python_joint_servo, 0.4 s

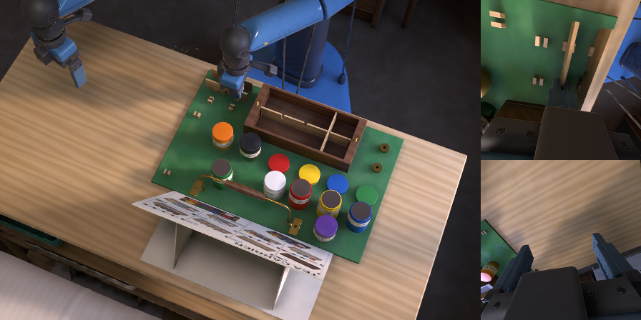R joints 9 31 79 0 -109 2, 602 -302 233, 0 0 -100, -20 -98 0, 94. L joints -34 -1 88 0 -87 -50, 364 22 38, 0 0 -100, -100 -10 0, 3. Torso joints 815. Base. Camera 1191 489 1614, -38 -21 -90, -48 88 0
right.servo_j([0.163, 0.536, 1.375, -0.004, -1.909, 0.043])
right.gripper.move(0.094)
left.servo_j([-0.599, -0.023, 1.539, -0.002, -1.516, -0.873])
left.gripper.move(0.003)
torso.move(0.815)
base.move(0.000, 0.000, 0.000)

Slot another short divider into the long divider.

right.servo_j([0.162, 0.535, 1.377, -0.004, -1.910, 0.043])
left.servo_j([-0.594, -0.039, 1.648, -0.002, -1.609, -0.865])
left.gripper.move(0.000)
